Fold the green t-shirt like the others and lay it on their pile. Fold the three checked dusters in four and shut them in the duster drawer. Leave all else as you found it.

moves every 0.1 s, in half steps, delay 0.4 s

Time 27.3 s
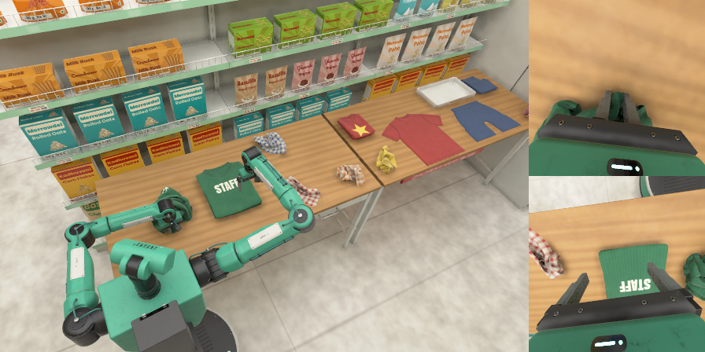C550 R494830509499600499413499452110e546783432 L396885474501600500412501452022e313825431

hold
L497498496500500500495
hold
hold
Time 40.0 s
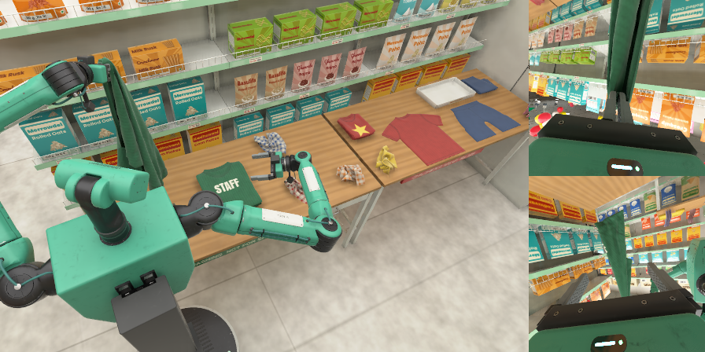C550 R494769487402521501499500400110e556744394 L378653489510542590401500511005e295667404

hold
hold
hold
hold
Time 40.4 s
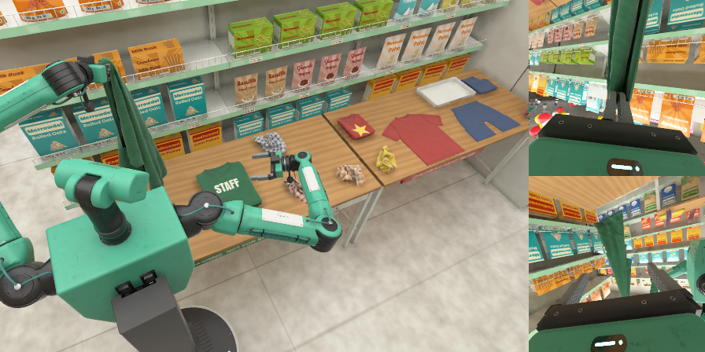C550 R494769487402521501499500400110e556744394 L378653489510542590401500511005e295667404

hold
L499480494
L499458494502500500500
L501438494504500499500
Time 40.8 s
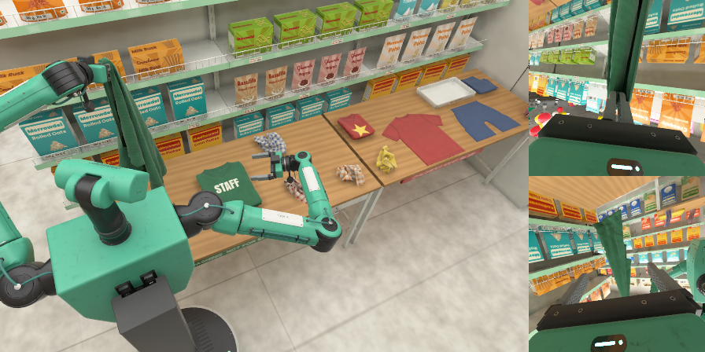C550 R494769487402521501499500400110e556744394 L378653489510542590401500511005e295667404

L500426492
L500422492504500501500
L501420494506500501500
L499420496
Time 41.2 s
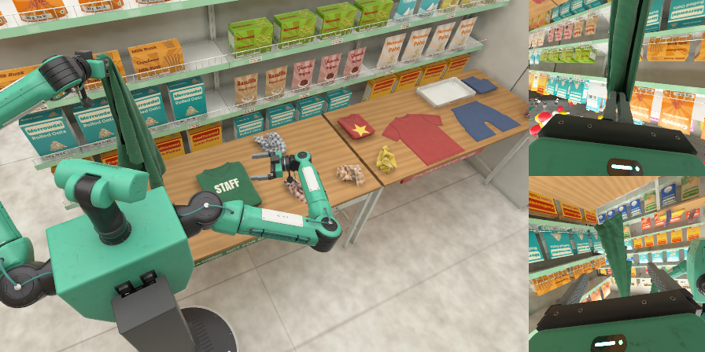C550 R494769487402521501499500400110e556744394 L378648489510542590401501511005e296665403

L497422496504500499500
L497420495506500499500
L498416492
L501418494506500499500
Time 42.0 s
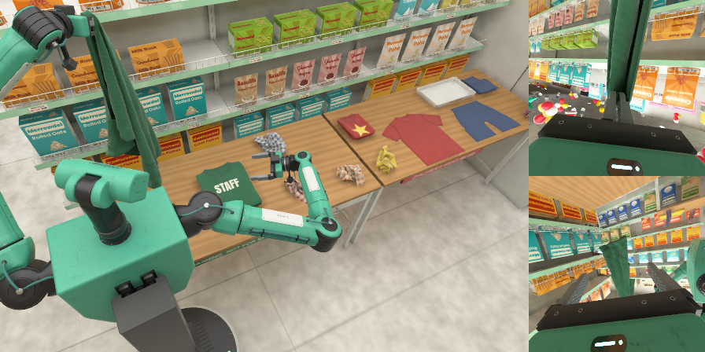C550 R494769487402521501499500400110e556744394 L378615489510537592401500511005e309652399

L497466495504500499500
L497482495
hold
hold
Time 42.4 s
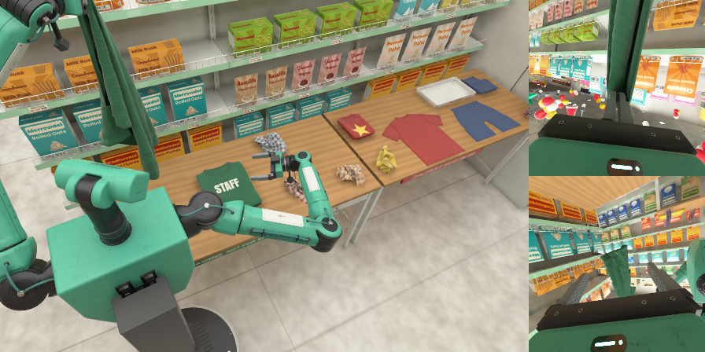C550 R494769487402521501499500400110e556744394 L378601489509535593401500510005e317646398

hold
hold
hold
hold
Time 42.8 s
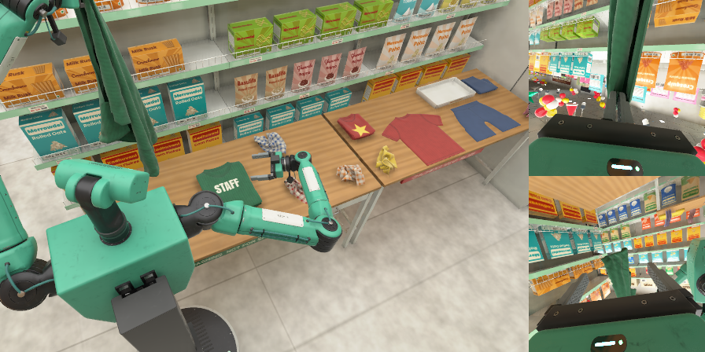C550 R494769487402521501499500400110e556744394 L378598489510534593401500510005e320644397

hold
hold
hold
hold
hold
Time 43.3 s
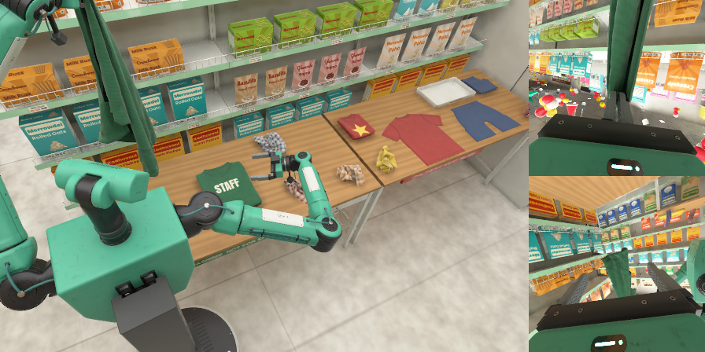C550 R494769487402521501499500400110e556744394 L378598489510534593401500510005e320644397

hold
R500498498
R498498502499502496500
R500498508498504492500
R498500513498506490500e505478513
R500500518498506488500e505470517
R499502525499508484500e506466521
R500504531498510480500e507464523
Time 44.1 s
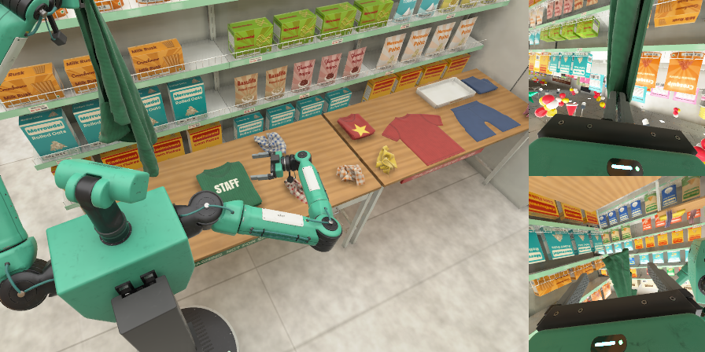C550 R494769488403523502498500400110e556743394 L378598489510534593401500510005e320644397

R497504535500512480500e507460527 L499498494
R494504542500512478500e506456531
R491504547502514477500e504456538
R488506551503514475500e501452545
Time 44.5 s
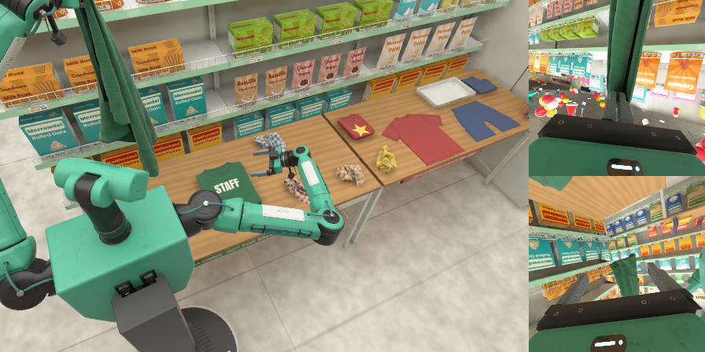C550 R494770493406532507493499400110e557737397 L378598489510534593401500510005e319643397

R484508554504514477500e498454551
R477508558505514476500e495456556 Le507502507
R469510561508514478500e493460558
R462512563508512480500e488464564 Le503498505
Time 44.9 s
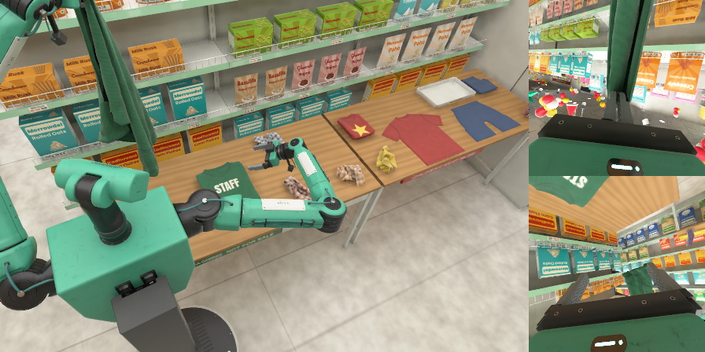C550 R493771503413548515483500401110e559728403 L378598489510534593401500510005e320644397

R455512562511512484500e485470566
R446518558512512487500e481478569
R435518554515510491500e479484567
R426520549515510495500e475492570
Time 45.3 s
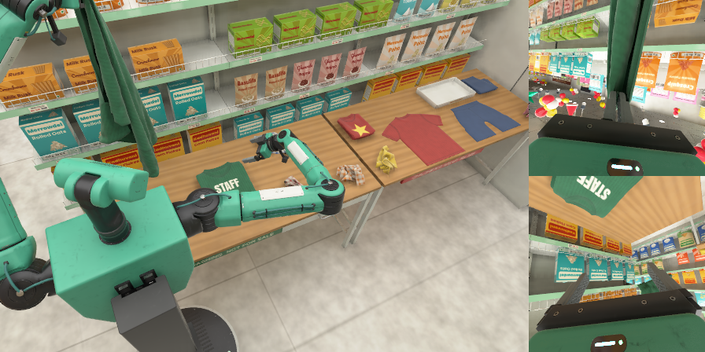C550 R489773515423559524475507403110e558719415 L378598489510534593401500510005e319644397

R419522545514510499500e473504571
R414522538515508503500e471512569
R410522530514506509500e470522565
R408524520513508514500
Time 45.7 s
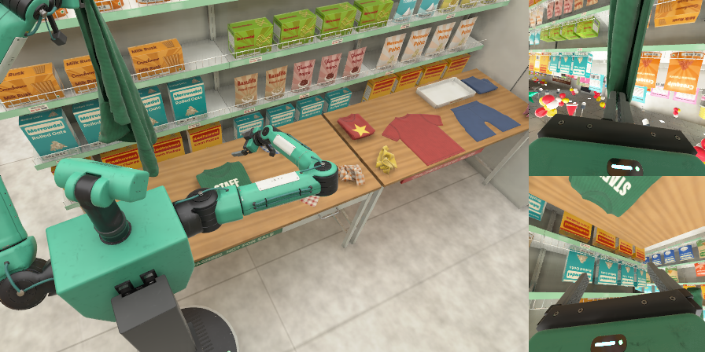C550 R478777529431564535469518407110e554713429 L378598489510534593401500510005e319644397

R411524512513508516500
R413522503512508520500e473544546
R418518496511508522500e473552538 Le509506502
R423516491509508525500e476556531
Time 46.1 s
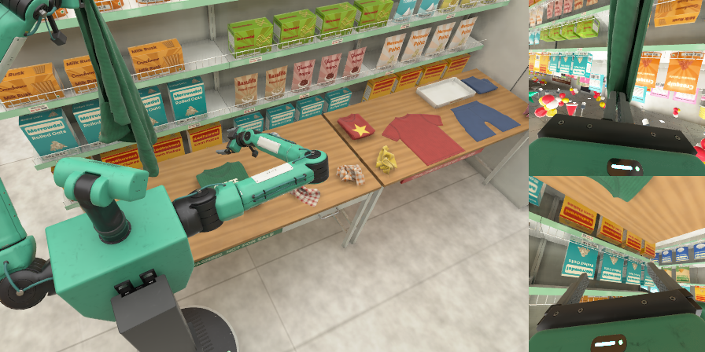C550 R457784539432557546462526411110e548716443 L378598489510534593401500510005e319643397

R424516485508510529500e475564527
R431514481506510529500e477566519
R447506482505510527500e480558510
R457506478504510528500e483558505
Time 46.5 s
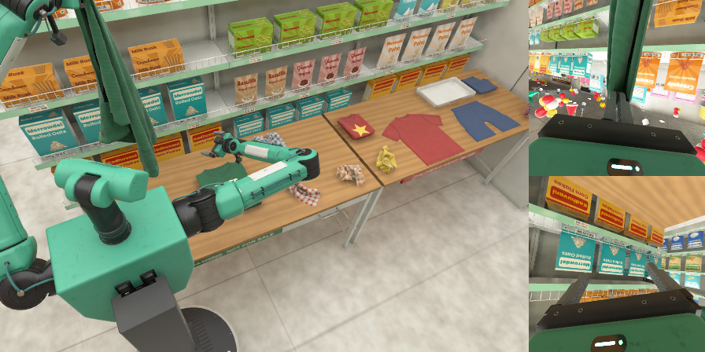C550 R440788541428543554453528416110e543724453 L378598489510534593401500510005e320644397

R465504478503510526500e486556501
R473502479503510524500e487552496
R482500481503510524500e489546494
R486502482502508522500e490544492
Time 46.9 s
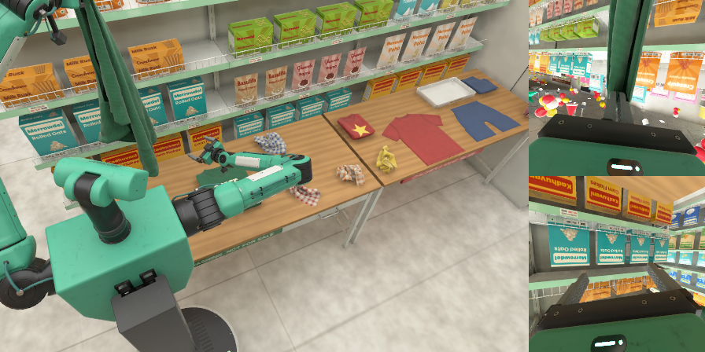C550 R427792537425524561442519421110e538736457 L378598489510534593401500510005e319643397

R491500484502508518500e492538491
R495498485501508516500e494532491
R498498488500506512500e494526491
R498498490500504510500e495520493
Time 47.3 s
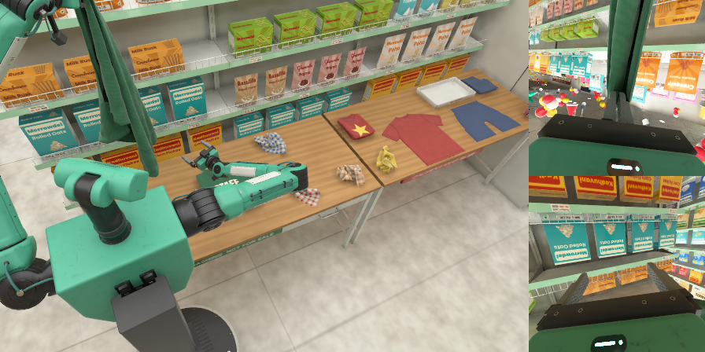C550 R422793534426510567434509426110e536747456 L378598489510534593401500510005e320644397

R498498492499504506500e497516495
Re498510498
R499498496
hold
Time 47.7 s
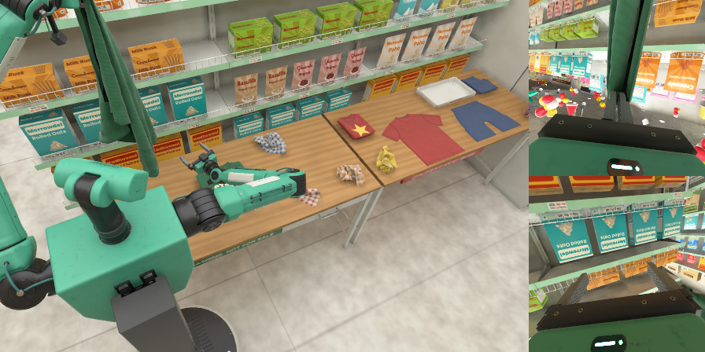C550 R421793532429502571430502429110e535753454 L378598489510534593401500510005e320644397

hold
hold
hold
hold
hold
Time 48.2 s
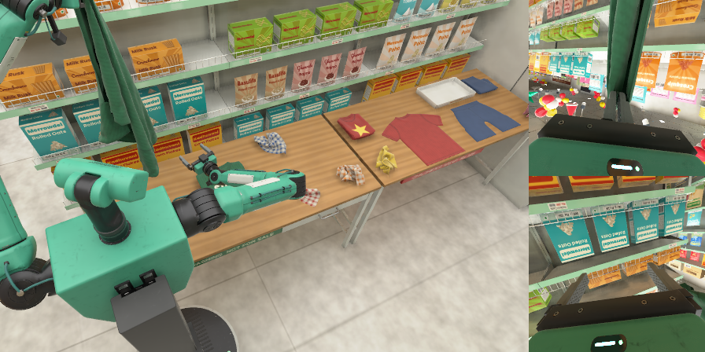C550 R421793531430500572428500430110e535755453 L378598489510534593401500510005e320644397

R490496490507504505500
R482494483516508507494
R475492475522512508500
R468490472525514511496
R465492468527514513500
R465492466529516513496
R467492466529516513500
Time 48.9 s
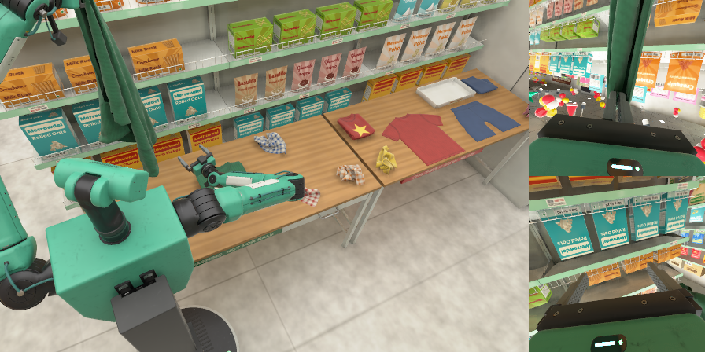C550 R419793530431497573427501431110e533758453 L378598489510534593401500510005e320644397

R467492466529516513496
R467492468529516513500
R467494466527514513496
R467494466527514513500e439554492
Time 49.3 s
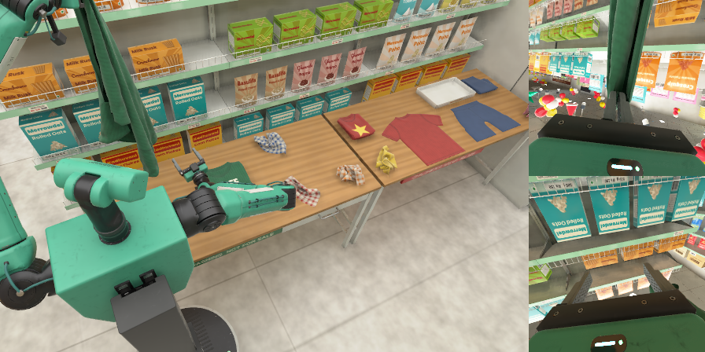C550 R412791524442475577419508442097e526773450 L378598489510534593401500510005e320644397

R466492464527516513497e436550495
R469490465529516513500
R469492465529514513496
R469492465529514513500
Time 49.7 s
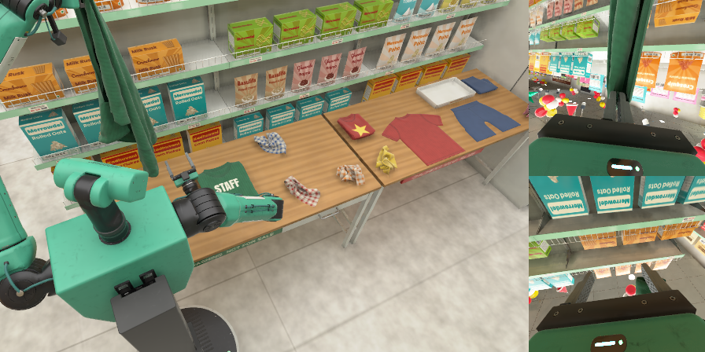C550 R405790518454454576412511453089e514788446 L378598489510534593401500510005e320644397

R468494464527516513496
R468496464527516513500
R466494464529516513496
R466494464529514513500
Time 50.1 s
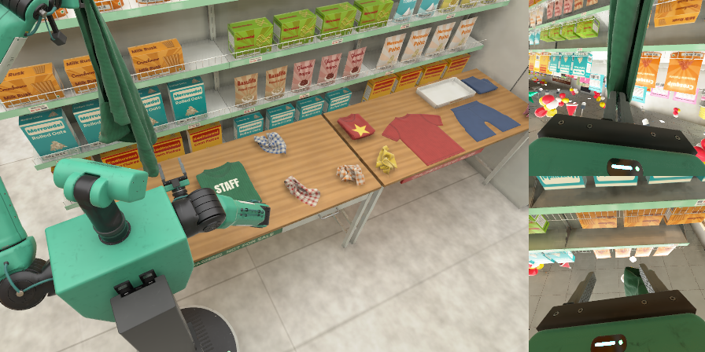C550 R398789511467435568407511466082e500798445 L378598489510534593401500510005e320644397

R468496462527514511500
R471496465525514511500e433510503
R475498468520512510496e440506506
R481496475516508507500
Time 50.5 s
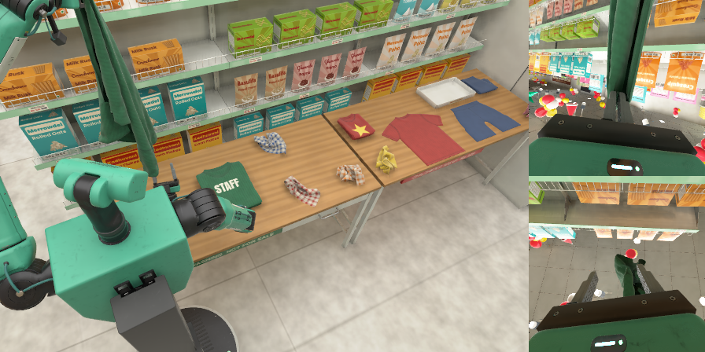C550 R391788504482419556402508480074e485805443 L378598489510534593401500510005e320644397

R486496482511506504500
R494496491507504503500
hold
hold
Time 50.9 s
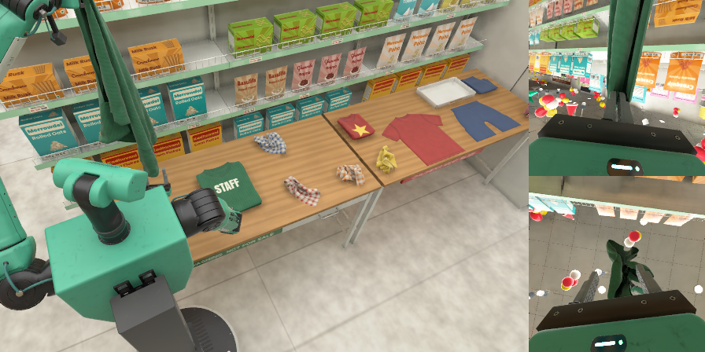C550 R385788497494409541400502490070e471808443 L378598489510534593401500510005e320644397

hold
hold
hold
hold
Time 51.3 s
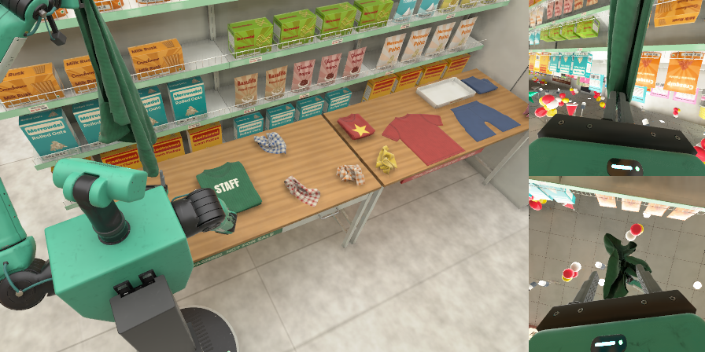C550 R383788495497407537400501493070e467808443 L378598489510534593401500510005e320644397

R502498498
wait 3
R504486499502492500497
R506472501504484501490
R511458502508478500500
R513448502508472500494
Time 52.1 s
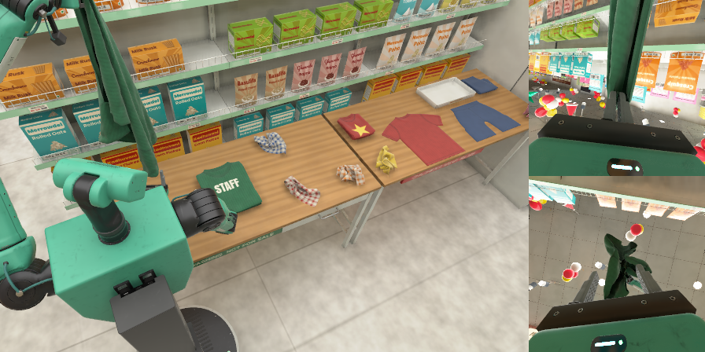C550 R384788495497407537400501493070e467808443 L378598489510534593401500510005e320644397

R511440502509468502500
R506438501509472502500e528470539
R503440504506482501500
R497444507
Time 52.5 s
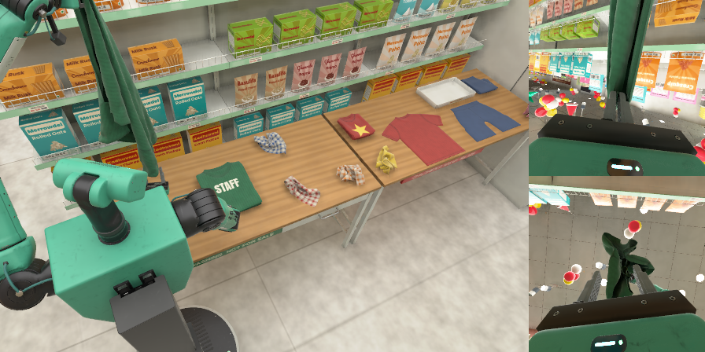C550 R385783496494406534401501483060e471806446 L378598489510534593401500510005e320644397

R493452507
R494458509
R496466509
R497476505
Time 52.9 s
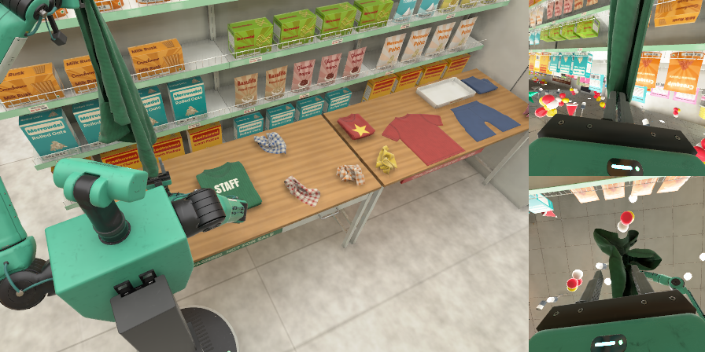C550 R387770497489404527406501465054e478801453 L378598489510534593401500510005e320644397

R498488500
hold
hold
hold
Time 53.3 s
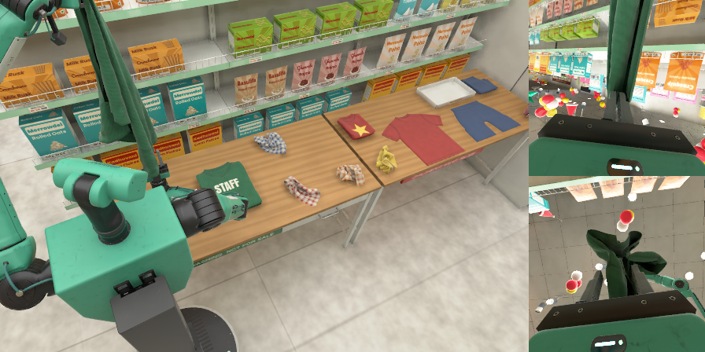C550 R386762499489404527407501464054e479799456 L378598489510534593401500510005e320644397

hold
hold
R497498496
hold
hold
hold
R499498496500500500487
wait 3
R499498496500500500486
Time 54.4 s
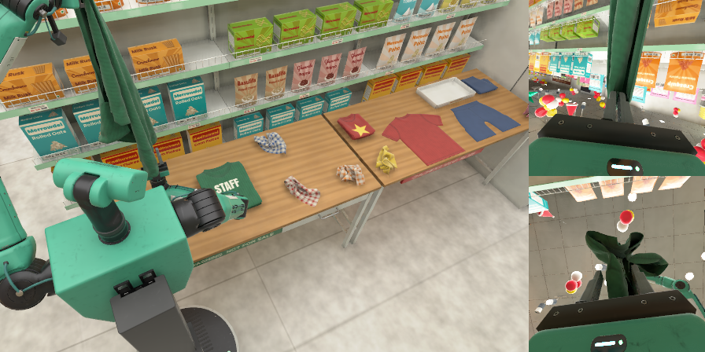C550 R385760500489404527407501464054e479799456 L378598489510534593401500510005e320644397

hold
hold
hold
R499498496502500500490
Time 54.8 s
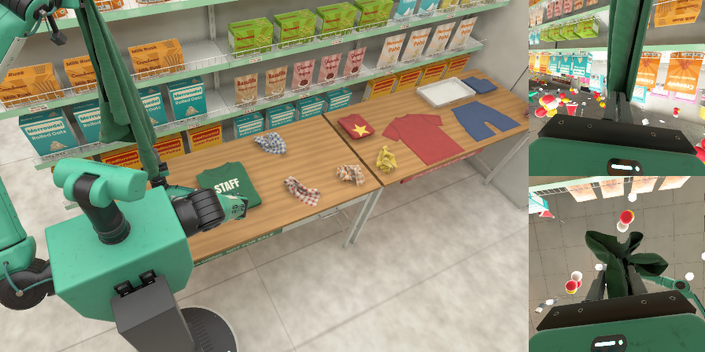C550 R385760500489404527407501464041e479799456 L378598489510534593401500510005e320644397

R499498496502500500490
R499498496500500500495
hold
hold
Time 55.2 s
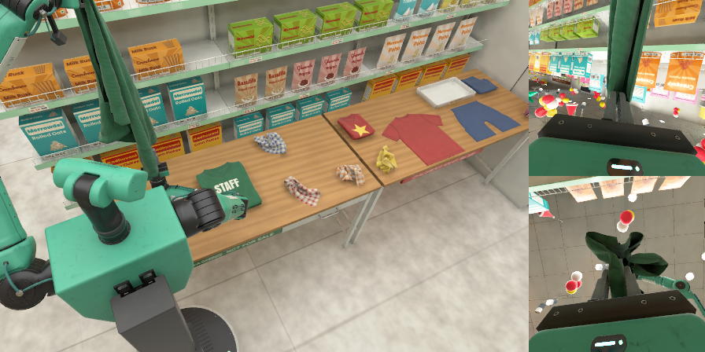C550 R385760500489404527407501464018e479799456 L378598489510534593401500510005e320644397

hold
R499498496500500500494
R499498496500500500494
hold
hold
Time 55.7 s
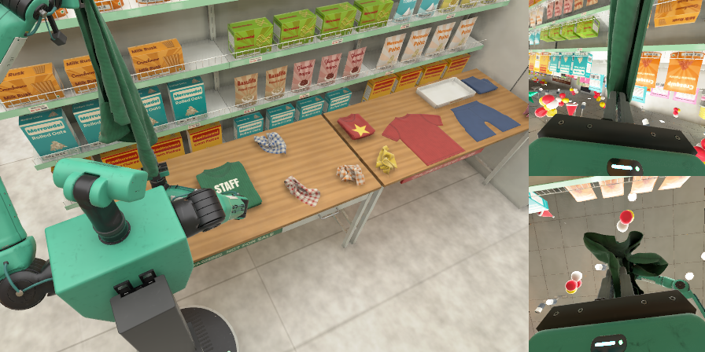C550 R385760500489404527407501464012e479799456 L378598489510534593401500510005e320644397

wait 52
Re494508491
R499496496e487526466
Re478540443
Re473544434
Re466542433
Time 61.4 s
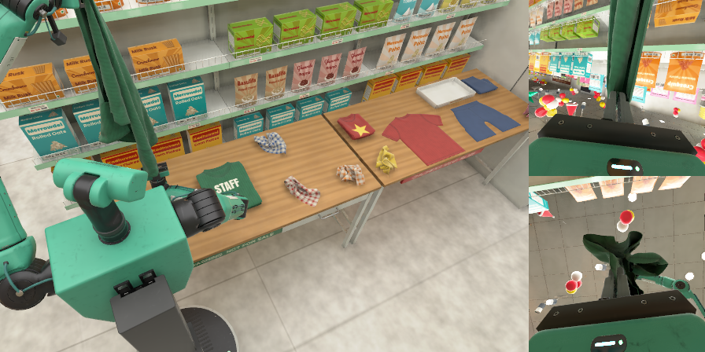C550 R385760500489404527407501464003e479799456 L378598489510534593401500510005e320644397

Re462538432
Re456534433
Re452530434 L499498496
Re448526435
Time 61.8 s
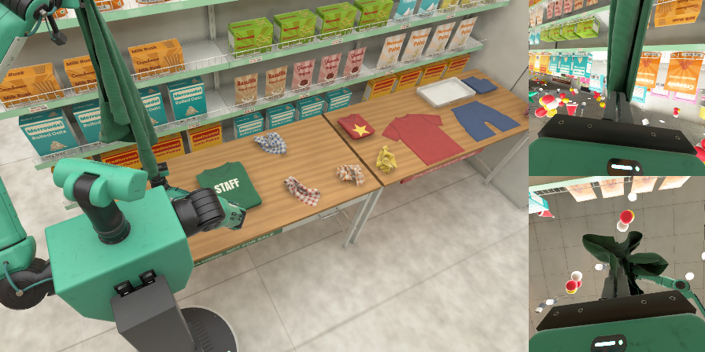C550 R385760500489404527407501464003e475806445 L378598489510534593401500510005e320644397

Re445522438
Re441516440
R494492501500496498500e452508463 L495502495500500498500
R483482507497490496500 L485510497499500496500
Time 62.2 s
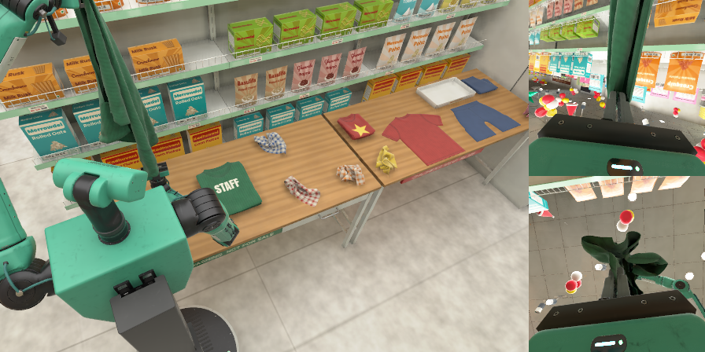C550 R385760500489404527407501464003e467814431 L378598489510534593401500510005e320644397

R473468518496482493500 L471520500499500494500
R464456526496474489500 L459528500499498494500
R459450531494468489500 L453530501496498493500
R457448529494466489500 L455532499496498491500
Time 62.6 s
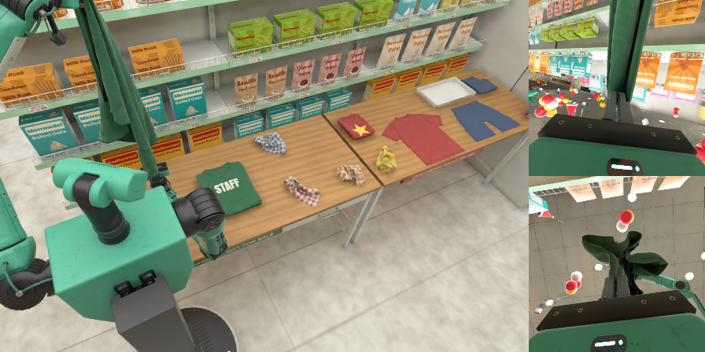C550 R385760500489404527407501464003e456817418 L378598489510534593401500510005e320644397

R458448527493468487500 L456532496496498491500
R462448522493468487500 L458532496496498493500
R463450520491468485500 L461532498496500493500
R463452520487470486500 L462534502496500491500
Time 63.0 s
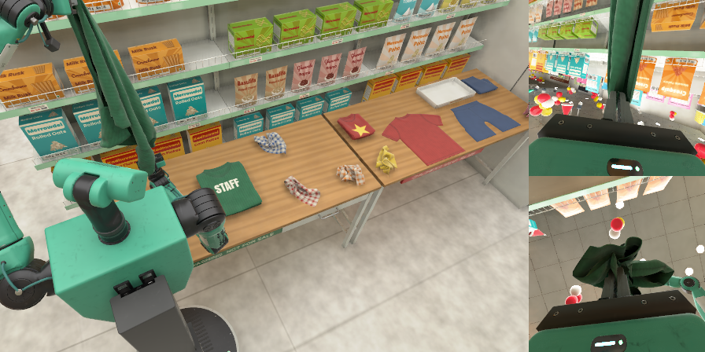C550 R378752506477406527415506447003e457815427 L370604490510535593401505509005e311648398

R461454520485472487500 L462536502496498491500
R461454520485472485500 L463536499496498491500
R465454519487472484500 L463536497496498491500
R469454516487470486500 L463536497498498490500
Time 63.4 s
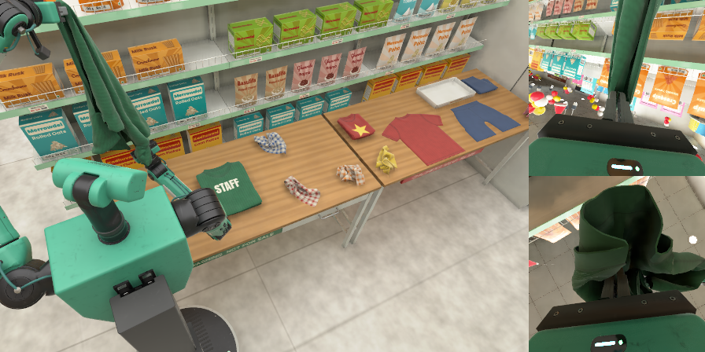C550 R369741512462411525431509428003e460810440 L361611490511537592401512507005e301654397

R470456514485472485500 L463536497498498490500
R470458514481474485500 L465536497496498493500
R472458514478476484500 L467536496496498493500
R474458513478478484500 L467538496496498491500
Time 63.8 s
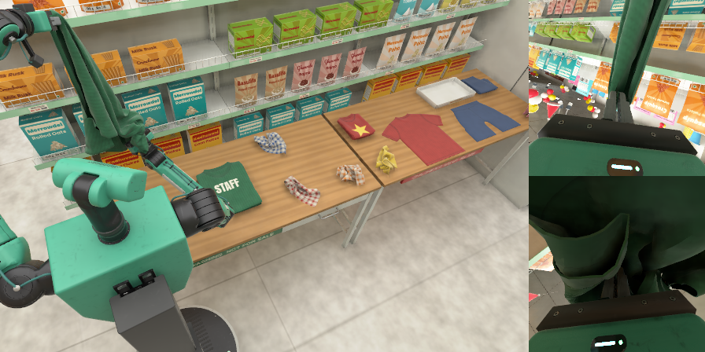C550 R360732517448418524449507414003e463803452 L352620491513539591402519505005e293660396

R478458511478478484500 L466538495496498491500
R479458508479476486500 L470540494496498491500
R484462509478478484500 L473540495496498491500
R487464509476482484500 L475542495496498491500
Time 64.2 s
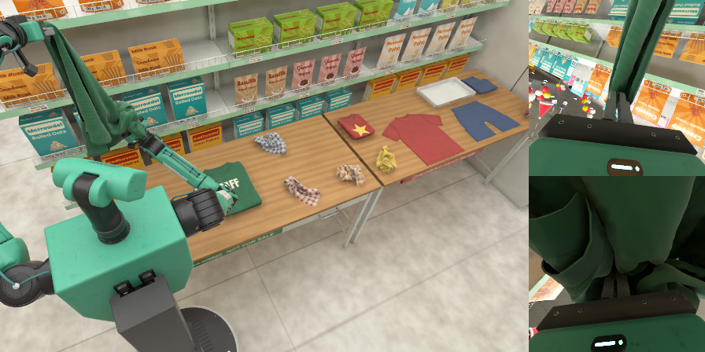C550 R355724520437426523466500406003e466794464 L345627491513540591403524503005e285667395

R489464508475484485500 L476542493496498493500
R489464504472484483500 L476540491496498491500
R491464504472484483500 L474540491494498489500
R492466502473486485500 L476542493494496491500
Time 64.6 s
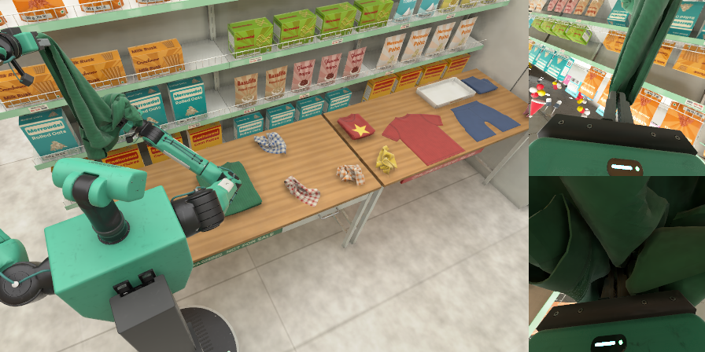C550 R349715524424439522483485403003e470783475 L337637491515542590405532501005e279674393

R496468501473488485500 L478546494494496491500
R500468498470490484500 L478546494494496491500
R504468499470492484500 L478544494494498489500
R505472497471494485500 L478544494496498489500
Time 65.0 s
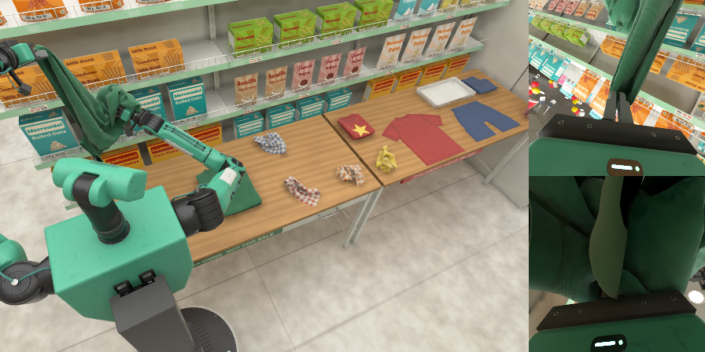C550 R347707526415454524492467406003e474770483 L332647490516544588408538498005e273681390

R509472496469496486500 L480546494496498491500
R511470496468496484500 L480546492494496491500
R514470497468498484500 L480546492494496491500
R518470496469502486500 L480548494494498489500
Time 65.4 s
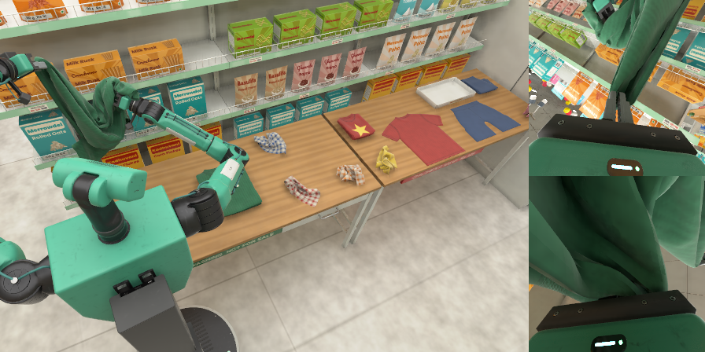C550 R346701527408469526494448415003e477758489 L327657490517547587411544494005e268687388

R522472496469506488500 L478548494494498489500
R525474493469508488500 L478548494494496491500
R529476490469508488500 L478548494494496491500
R533476489467506488500 L482548493494498491500
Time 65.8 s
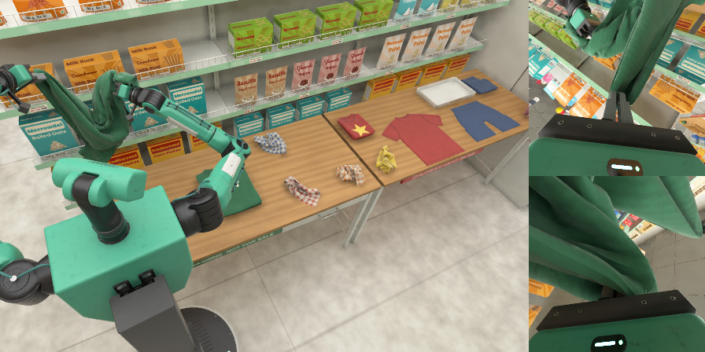C550 R348696527405484528490432427003e479750492 L323666489518549585414550490005e264694385

R535476491467508490500 L484550493494498491500
R537476493469514490500 L485550495496496489500
R537476493472516491500 L485550495496496489500
R541476490472518491500 L484550493494496491500
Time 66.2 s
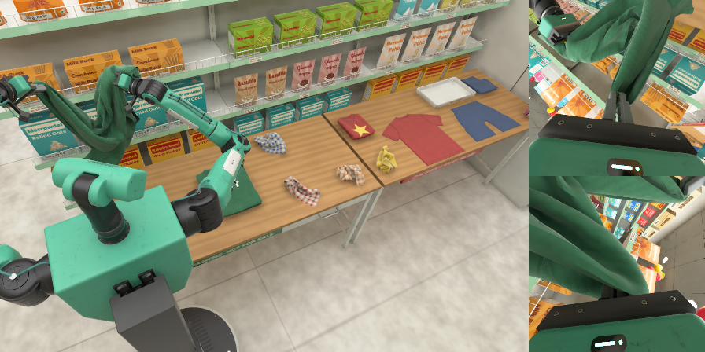C550 R354690527406502535479417449003e479745493 L318678489520551583418556486005e261701381

R544478487472518491500 L486552493494498491500
R548478486472518491500 L486552493494498491500
R551480488472520493500 L489552494494496491500
R553480487475522495500 L489552494494496489500
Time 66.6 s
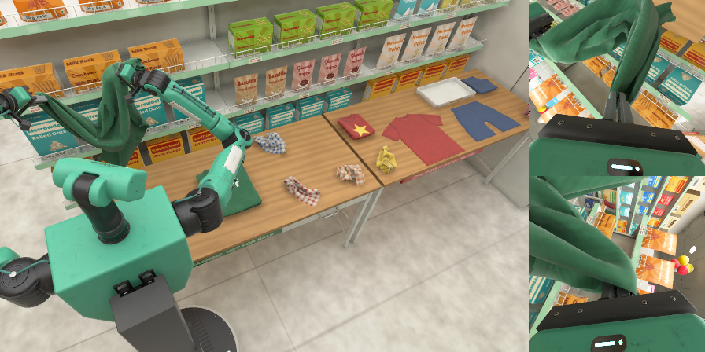C550 R360686525410516540471410469003e480737495 L314688488522553582423561482005e258709378

R554480485475524497500 L491554494494496489500
R556480483477526496500 L491554494496498491500
R553480481479524496500 L490552492496498491500
R549480482481522498500 L492546491494498491500
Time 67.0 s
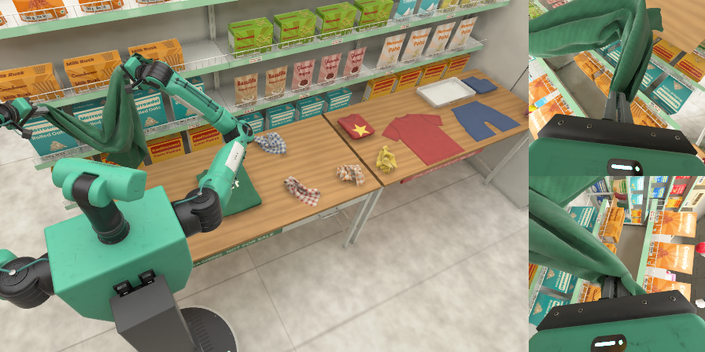C550 R371682523418532548462408496003e482730495 L311701488524555580428565477005e256715374

R542484484483518497500e512468498 L496536491495498493500
R530490488487512498500e515472495 L498528492497498496500
R521494492494508499500e513480495 L499516494500498498500
hold
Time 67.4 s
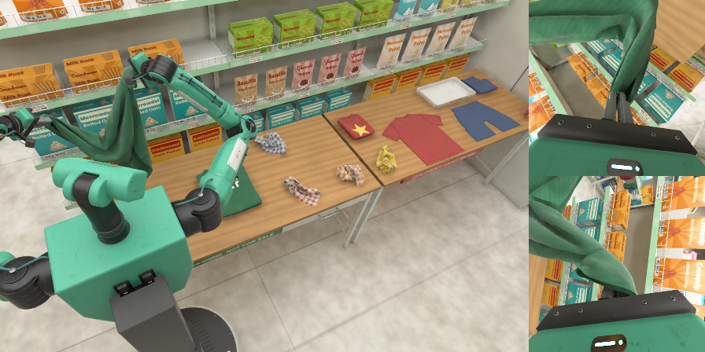C550 R383678521428543555461410519003e485723495 L308713487527556578433570473005e254722370

hold
hold
hold
R501498496500500500500
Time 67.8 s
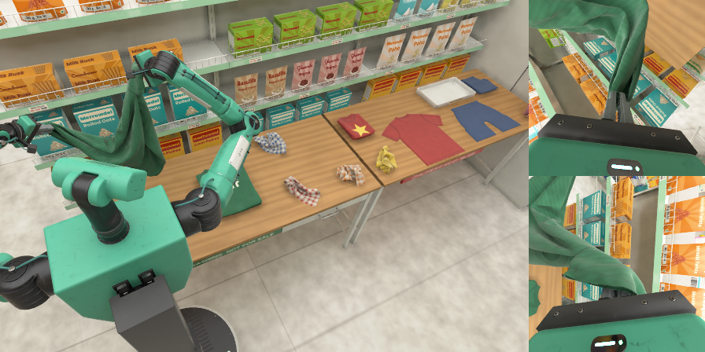C550 R390676518435549558463413531003e488717494 L308720486528557577436571470005e254725367

hold
R503496495 L504498497
hold
hold
